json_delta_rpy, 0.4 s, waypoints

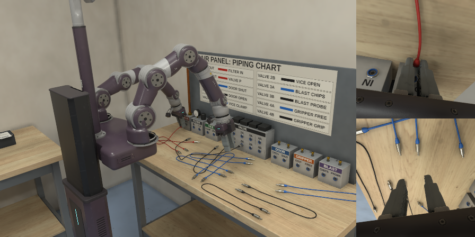R 433 -332 144, 6 -24 -97, 98 20 1, 32. L 641 253 45, 27 0 -96, 1 100 0, 12. Base. Camera -624 -1283 802, 59 73 -34, 76 -64 -6

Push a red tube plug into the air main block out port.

{"right": {"position": {"x": 0.3, "y": 0.3, "z": 0.0}}, "left": {"position": {"x": 3.9, "y": 1.7, "z": 4.6}, "rotation": {"roll": 0.3, "pitch": -0.6, "yaw": 0.0}, "grip": 0.00}, "base": {"forward": 0.1, "left": 0.0, "turn_left": 0.0}}
